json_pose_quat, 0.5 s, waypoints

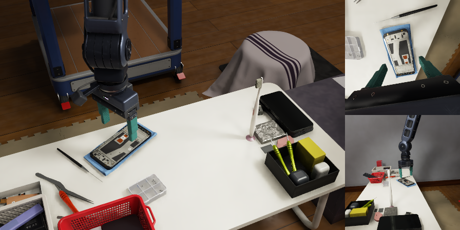R 879 -163 66, 1 0 -100, -89 -46 -1, 86. Camera 1554 -300 716, -68 28 -67, 39 92 -1
{"arm": {"position": [0.879, -0.163, 0.066], "rotation": [0.002, -0.853, 0.522, -0.002], "gripper": 0.086}}

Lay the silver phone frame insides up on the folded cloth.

{"arm": {"position": [0.859, -0.160, 0.113], "rotation": [0.002, -0.853, 0.522, -0.001]}}
